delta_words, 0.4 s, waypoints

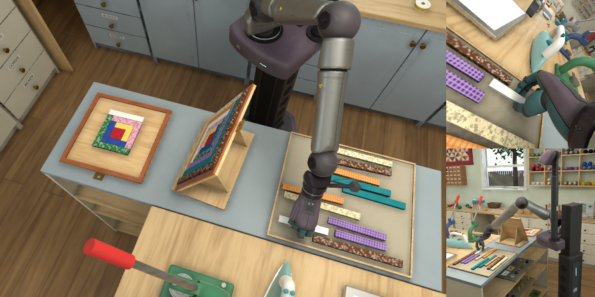R 255 989 246, 0 100 0, -27 0 -96, 20, tips 15 30 125, 24 65 125, 6 64 126, -10 40 66, -21 39 59. Base. Camera 1894, 1 89 45, 100 -1 0

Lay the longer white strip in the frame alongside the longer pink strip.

R close 16t501507498i499496499m500496498r500500500l500500500 B500500500
